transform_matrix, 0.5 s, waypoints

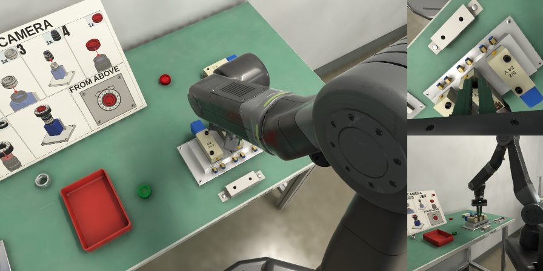R 389 261 907, 0 0 -100, -13 99 0, 8. Base. Camera 25 233 1594, 46 12 -88, 25 -97 -1
matrix: -0.991 -0.134 0.000 0.389 -0.134 0.991 -0.003 0.261 0.000 -0.003 -1.000 0.907; gripper: 0.008
base: 0.000 0.000 0.000

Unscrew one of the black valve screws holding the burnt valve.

matrix: -0.978 0.207 -0.002 0.389 0.207 0.978 -0.005 0.261 0.001 -0.005 -1.000 0.908; gripper: 0.023
